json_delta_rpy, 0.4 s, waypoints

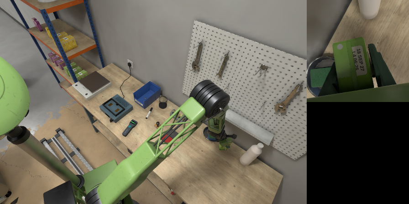R 938 -20 155, 48 -29 -82, -51 -86 0, 40. Base. Camera 193 -266 1299, 31 57 -76, 88 -48 0

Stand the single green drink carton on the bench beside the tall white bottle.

{"arm": {"position": {"x": 73.8, "y": -21.9, "z": -50.9}, "rotation": {"roll": -0.2, "pitch": -0.7, "yaw": 4.1}, "grip": 0.29}, "base": {"forward": 0.1, "left": 0.0, "turn_left": 0.0}}
